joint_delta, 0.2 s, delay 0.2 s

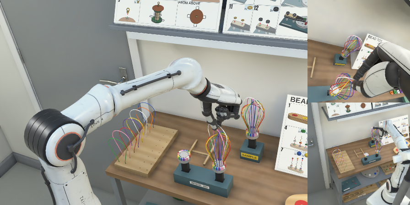R joints 35 -6 110 -24 49 7, 494 -315 302, -2 2 -100, 66 -75 -3, 0, tips 21 55 177, 24 74 178, 9 62 100, -14 58 90, -31 56 81. Torso joints 556. Base. Camera -477 -362 1098, 79 21 -57, 15 -98 -14

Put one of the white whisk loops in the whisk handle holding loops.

R499499506499494506500t500502499i500497499m500500500r500500500l501500501 B500500500
